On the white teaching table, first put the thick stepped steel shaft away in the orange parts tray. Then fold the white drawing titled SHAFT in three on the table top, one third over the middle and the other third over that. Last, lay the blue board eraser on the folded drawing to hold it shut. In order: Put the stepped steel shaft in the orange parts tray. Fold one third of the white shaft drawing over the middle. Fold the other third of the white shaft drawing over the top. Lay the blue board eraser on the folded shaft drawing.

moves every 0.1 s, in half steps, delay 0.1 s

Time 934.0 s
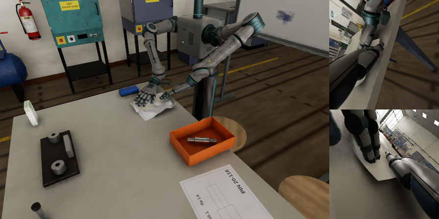C536 R473666487481593468466463413027t555605573i527641591m504652595r482642592l460620581e471590599 L516659484496598480598500482026t555396574i527359592m505351596r482358592l461380581e606561511

Rt502499502m501497503 Lm501507507
Rm501496504
R500510500t502498502i499499500 L502506498i501502501m501506507
R500510500502498500500t503498502i499500500 L502496498m501507508
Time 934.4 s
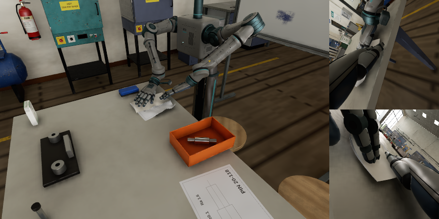C536 R473666487481593468466463413026t555605574i527641591m505650596r482642592l460620581e471590599 L516659484496598480598500482026t555396574i527360592m505351597r482358592l461380581e606561511

R500512500i500499501m500497504l500500499 L504484496i501501500m501506508
Ri500499501 L508476492m500504505
Rt503497503 L513472489502500500500i499500500m500499500e497468516
Rt502497503m500497504 L515472485504498502500i499500501m499495495e479448523
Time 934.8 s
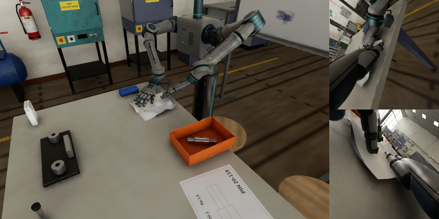C536 R472666487481593467466463414026t555605573i527641591m505650596r482642592l460621580e471591599 L517655483498598480598499482023t555396574i527361592m506356604r482358592l461380581e607559513

L515474471504496506500m499495494e473450523
Rt503497503i500499501 L516478459506494508500i500499500m499497496e479468517
Ri500499502m500496504 L513486445505494512500i500499499m499498497e496498500
L508500428507492516500e515536479
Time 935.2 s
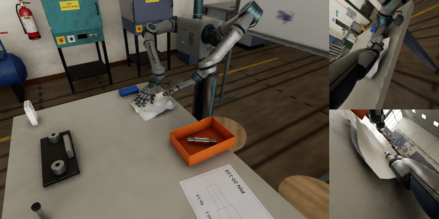C536 R472666487481592467466462414026t555604574i527640591m505650596r482642592l460621580e471591599 L521649476493598483599505485025t555396574i527360593m505351598r482358592l461380581e603550517

L506512418509492520500e524564467
Rm500497504 L506516414509492520500i500499499
Ri500499500 L504518416509490520500
Ri500499500 L500520418509490520500
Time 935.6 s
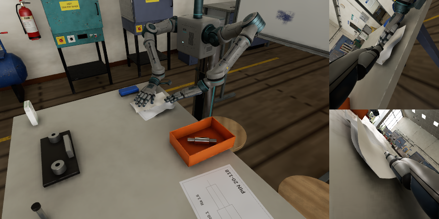C536 R472666487481592467466462414026t555604574i527640592m505650597r482642592l460621580e471591600 L522651459479597488598520491026t555396574i527359592m504350597r482358592l461380581e606561511

Ri500499501 L494528428509492518500
Rt503497503 L485540445505494512500
Rm499496504 L478546465504496508500
L475546479504498508500
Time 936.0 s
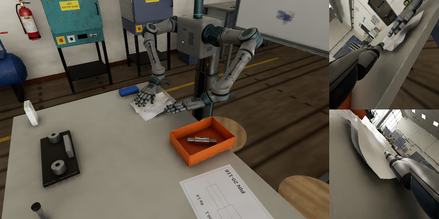C536 R473666487481592467466462414026t555604574i527640592m505650597r482642592l460621580e471591600 L520658446469595493595531498027t555396574i527359591m504350597r482358592l461380581e605578505

L477544489502500506500
L484542499502502504500
L490530503
hold
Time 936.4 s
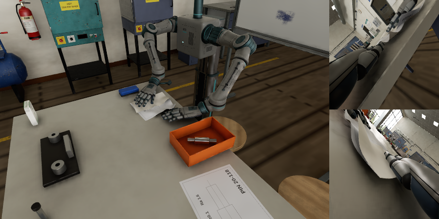C536 R472666487481592467467462414026t555604574i527640592m504650597r482642592l460621580e471591600 L516667445465594495594535498027t555396574i527359591m504350597r482358592l461380581e598585501

hold
hold
hold
L520492499
R502512502 L538484500
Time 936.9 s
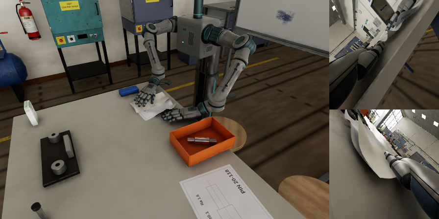C536 R472666487481592467467462414026t555604574i527640592m504649597r482642592l460621580e471591600 L515667445465593495594535498027t555396574i527359591m504350597r482358592l461380581e598585501

R508512504 L540488508502498502500
R512512507 L533496514
R514512507m500497504 L529502515
R514512509t504497502 L531500514500498500500e549524520
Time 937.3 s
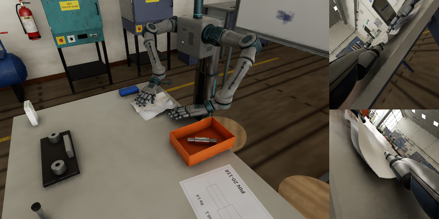C536 R474666488481592467466462414026t555604574i527640592m504649597r482642592l460621580e470590600 L524665447464593495593536499027t555396574i527359591m504350597r482358592l461380581e607586504

R516512509 L525502519502500500500e545524522
R518512509 L521504527e512476509
R518512509 L529504523502500500500e492436504
R515512511 L537500514500496500500e498444508
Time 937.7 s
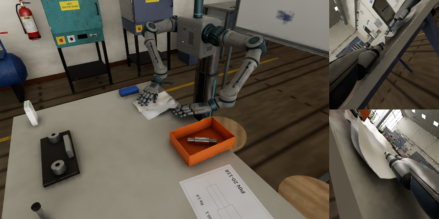C536 R477666489481592467466462414026t555604574i527640592m504650597r482642592l460621580e470589600 L529665452464593496593536499027t555396574i527359591m504350597r482358592l461380581e615586508

R517510511 L539504518e503460510
R523510511 L551504529502498502500e497448512
R531510516 L564506537502496502500e489434513
R533510518t505496502m500496505 L570506542502496500500e485436515
